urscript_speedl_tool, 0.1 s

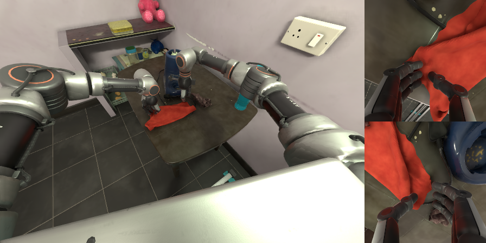R 15 518 577, 0 100 0, 22 0 98, 30, tips 0 -25 145, 23 23 147, 0 23 147, -23 22 146. L -180 575 503, 0 100 0, 87 0 -49, 11, tips 0 15 143, 23 -14 146, 0 -14 146, -23 -14 146. Base. Head -12 53. Camera 597, 0 80 60, 100 0 0

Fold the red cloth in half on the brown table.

speedl(in_tool([0.000, 0.000, 0.000, 0.00, 0.00, 0.00]), a=5) # right
rq_move(192) # right
set_thumb([0.000, 0.000, 0.000]) # right
set_index([0.000, 0.000, 0.000]) # right
set_middle([0.000, 0.000, 0.000]) # right
set_ring([0.000, 0.000, 0.000]) # right
speedl(in_tool([0.001, 0.003, 0.009, 0.00, 0.00, 0.00]), a=5) # left
rq_move(242) # left
set_thumb([0.000, -0.048, -0.019]) # left
set_index([0.000, 0.032, -0.008]) # left
set_middle([0.000, 0.022, -0.008]) # left
set_ring([0.000, 0.020, -0.006]) # left
set_base([0.000, 0.000, 0.00])
set_head([0.00, 0.00])
